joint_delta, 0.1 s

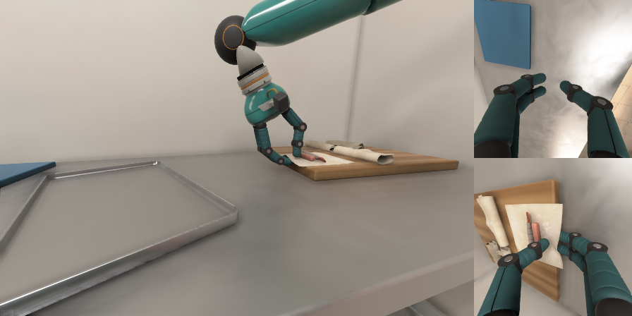R joints 127 60 -101 100 94 -99 -22, 513 -252 882, -4 -50 -87, 7 86 -50, 11, tips 0 -15 146, 12 14 147, -12 14 146. L joints 122 107 -78 120 104 -88 44, 442 367 982, 17 1 -99, -98 -6 -17, 21, tips 0 20 145, 12 -19 146, -12 -19 146. Torso joints 379. Base. Head -18 12. Camera 183 -29 955, 93 -30 -21, -31 -95 0

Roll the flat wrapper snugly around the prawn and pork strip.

R501500501503501499503491t500505500i500495500m500496500 L500500500500500500500501t500500500i500500500m500500500 B500500500
